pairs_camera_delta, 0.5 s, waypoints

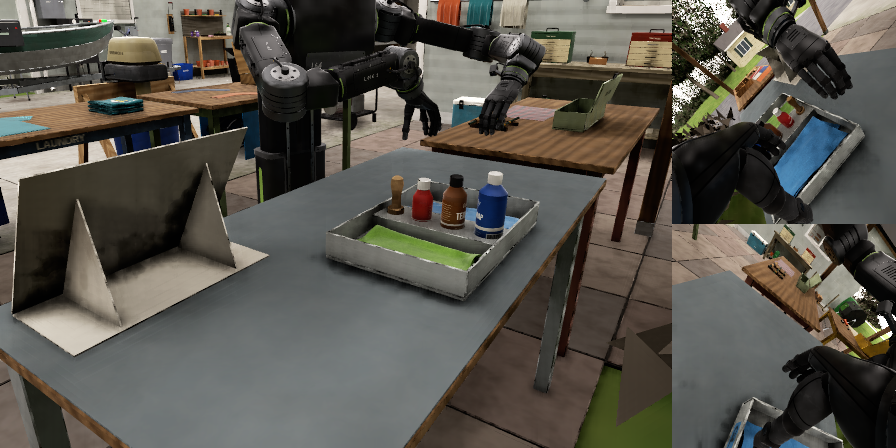R 204 -229 1288, -1 93 37, 74 -24 63, 76, tips 13 -5 105, 18 84 106, 3 83 106, -11 83 102, -23 83 88. L 386 -237 1255, -2 94 35, 71 -23 67, 71, tips 12 2 105, 18 -81 105, 3 -81 106, -11 -82 103, -24 -82 89. Base. Camera 1260, 0 -93 -37

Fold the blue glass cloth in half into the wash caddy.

R: position x=-23 y=-28 z=+21 rotation rx=+0.4 ry=+2.4 rz=+0.5 grip=+5 thumb thumb_x=+0 thumb_y=-5 thumb_z=-1 index index_x=+0 index_y=+5 index_z=-1 middle middle_x=+0 middle_y=+5 middle_z=+0 ring ring_x=+0 ring_y=+6 ring_z=+0 little little_x=+0 little_y=+4 little_z=-2 | L: position x=-5 y=-52 z=+76 rotation rx=+1.2 ry=+2.0 rz=+0.1 grip=+9 thumb thumb_x=+1 thumb_y=+7 thumb_z=-1 index index_x=+0 index_y=-7 index_z=-1 middle middle_x=+1 middle_y=-7 middle_z=-1 ring ring_x=+1 ring_y=-7 ring_z=-1 little little_x=+0 little_y=-5 little_z=-2 | base forward=+0 left=+0 turn_left=+0.0
